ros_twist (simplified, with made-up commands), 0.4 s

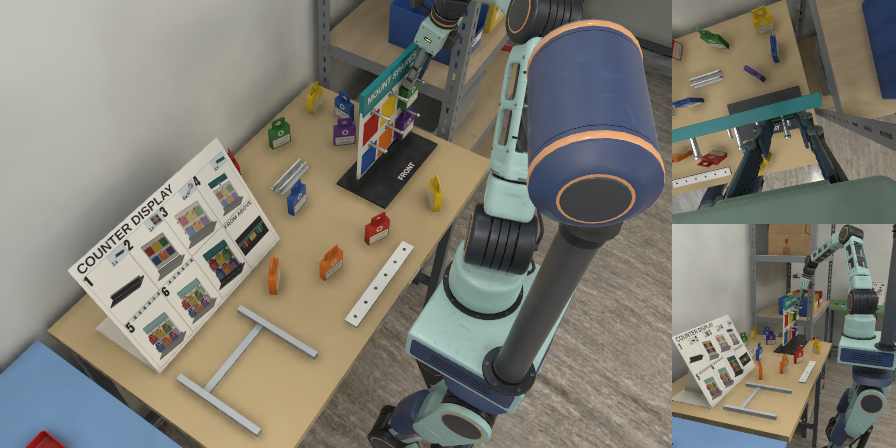R 422 -446 1070, 27 0 -96, -2 -100 0, 39. Base. Camera -75 672 2018, 34 -52 -79, -84 -55 0

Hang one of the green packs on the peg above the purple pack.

twist: {linear: {x: 0.000, y: 0.000, z: 0.000}, angular: {x: 0.00, y: 0.00, z: 0.00}}
gripper: {position: 0.052}
cmd_vel: {linear: {x: 0.000, y: 0.000}, angular: {z: 0.000}}
